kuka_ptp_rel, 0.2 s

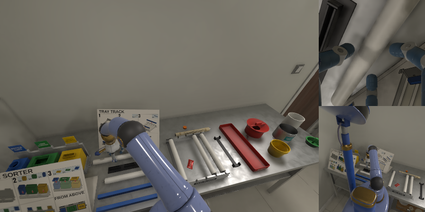R joints -29 62 3 68 -3 49 33, 564 298 40, 0 0 -100, 100 -1 0, 55, tips 0 -35 146, 31 18 147, -31 18 147. Torso joints 589. Base. Camera 24 132 827, 77 -18 -61, -23 -97 0

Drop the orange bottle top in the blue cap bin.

PTP_REL {A1 1.04, A2 -5.42, A3 0.11, A4 3.98, A5 0.13, A6 1.44, A7 -0.89}
GRIP(51.8)
SET_thumb({thumb_x 0.0, thumb_y 2.6, thumb_z -0.8})
SET_index({index_x -2.0, index_y -0.9, index_z -0.1})
SET_middle({middle_x 3.6, middle_y -0.9, middle_z 0.7})
